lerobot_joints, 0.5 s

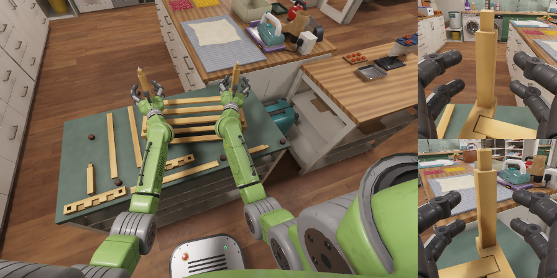R joints -6 2 14 87 106 36 -38, 709 -245 267, 93 -36 -1, -36 -93 0, 54, tips 18 -35 146, 18 35 147, -18 35 147, -18 -35 147. L joints -16 0 33 66 99 33 -27, 740 131 267, 98 19 -1, 19 -98 0, 54, tips 19 35 146, 18 -35 146, -18 -34 147, -18 35 146. Torso joints 765. Base. Camera 104 -14 799, 54 -10 -84, -19 -98 0
{"right_j1.pos": -6.4, "right_j2.pos": 2.3, "right_j3.pos": 14.4, "right_j4.pos": 87.1, "right_j5.pos": 106.2, "right_j6.pos": 35.7, "right_j7.pos": -37.6, "right_grip.pos": 43, "right_thumb_x.pos": 18.2, "right_thumb_y.pos": -35.0, "right_thumb_z.pos": 146.3, "right_index_x.pos": 18.4, "right_index_y.pos": 34.6, "right_index_z.pos": 146.5, "right_middle_x.pos": -18.4, "right_middle_y.pos": 34.8, "right_middle_z.pos": 146.7, "right_ring_x.pos": -18.4, "right_ring_y.pos": -34.6, "right_ring_z.pos": 146.5, "left_j1.pos": -15.6, "left_j2.pos": -0.4, "left_j3.pos": 32.9, "left_j4.pos": 66.1, "left_j5.pos": 98.6, "left_j6.pos": 32.6, "left_j7.pos": -27.3, "left_grip.pos": 43, "left_thumb_x.pos": 18.6, "left_thumb_y.pos": 34.8, "left_thumb_z.pos": 146.4, "left_index_x.pos": 18.4, "left_index_y.pos": -35.0, "left_index_z.pos": 146.5, "left_middle_x.pos": -18.4, "left_middle_y.pos": -34.5, "left_middle_z.pos": 146.8, "left_ring_x.pos": -18.4, "left_ring_y.pos": 34.9, "left_ring_z.pos": 146.4, "t1.pos": 765.4, "forward.pos": 0.0, "left.pos": 0.0, "turn_left.pos": 0.0}

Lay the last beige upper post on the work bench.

{"right_j1.pos": -5.8, "right_j2.pos": 2.9, "right_j3.pos": 14.0, "right_j4.pos": 86.5, "right_j5.pos": 105.8, "right_j6.pos": 34.3, "right_j7.pos": -36.3, "right_grip.pos": 43, "right_thumb_x.pos": 18.2, "right_thumb_y.pos": -35.2, "right_thumb_z.pos": 146.3, "right_index_x.pos": 18.4, "right_index_y.pos": 34.9, "right_index_z.pos": 146.5, "right_middle_x.pos": -18.4, "right_middle_y.pos": 35.3, "right_middle_z.pos": 146.7, "right_ring_x.pos": -18.4, "right_ring_y.pos": -34.9, "right_ring_z.pos": 146.5, "left_j1.pos": -15.3, "left_j2.pos": 0.9, "left_j3.pos": 31.7, "left_j4.pos": 65.5, "left_j5.pos": 97.3, "left_j6.pos": 31.9, "left_j7.pos": -25.5, "left_grip.pos": 42, "left_thumb_x.pos": 18.6, "left_thumb_y.pos": 34.8, "left_thumb_z.pos": 146.3, "left_index_x.pos": 18.4, "left_index_y.pos": -35.1, "left_index_z.pos": 146.4, "left_middle_x.pos": -18.4, "left_middle_y.pos": -34.7, "left_middle_z.pos": 146.8, "left_ring_x.pos": -18.4, "left_ring_y.pos": 35.0, "left_ring_z.pos": 146.4, "t1.pos": 765.4, "forward.pos": 0.0, "left.pos": -0.1, "turn_left.pos": 0.0}
